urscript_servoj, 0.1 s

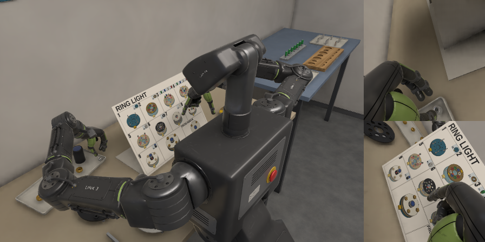R joints 89 85 -66 137 102 -68 10, 328 -231 1040, 0 2 -100, 71 71 1, 72, tips 15 -12 123, 15 105 124, 7 44 75, -10 40 66, -21 39 60. L joints 73 24 -68 62 94 -68 -44, 594 81 894, 0 0 -100, -27 96 0, 21, tips 15 -29 124, 24 -65 126, 6 -65 125, -10 -40 66, -21 -39 60. Torso joints 386. Base. Camera -260 485 1614, 57 -60 -55, -74 -68 -2
servoj([1.5522, 1.4896, -1.1507, 2.3967, 1.7760, -1.1906, 0.1721]) # right
rq_move(65) # right
set_thumb([0.015, -0.012, 0.123]) # right
set_index([0.015, 0.105, 0.124]) # right
set_middle([0.007, 0.044, 0.075]) # right
set_ring([-0.010, 0.040, 0.066]) # right
set_little([-0.021, 0.039, 0.060]) # right
servoj([1.2812, 0.4257, -1.1784, 1.0905, 1.6416, -1.1941, -0.7663]) # left
rq_move(198) # left
set_thumb([0.015, -0.029, 0.124]) # left
set_index([0.024, -0.065, 0.126]) # left
set_middle([0.006, -0.065, 0.125]) # left
set_ring([-0.010, -0.040, 0.066]) # left
set_little([-0.021, -0.039, 0.060]) # left
set_torso([0.386])
set_base([0.000, 0.000, 0.0000])

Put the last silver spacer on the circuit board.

servoj([1.5529, 1.4891, -1.1501, 2.3960, 1.7768, -1.1915, 0.1722]) # right
set_thumb([0.016, -0.012, 0.123]) # right
set_index([0.015, 0.106, 0.124]) # right
set_ring([-0.010, 0.040, 0.067]) # right
set_little([-0.021, 0.039, 0.059]) # right
servoj([1.2839, 0.4270, -1.1875, 1.0881, 1.6468, -1.1853, -0.7681]) # left
set_middle([0.006, -0.066, 0.125]) # left
set_base([0.000, 0.000, 0.0003])
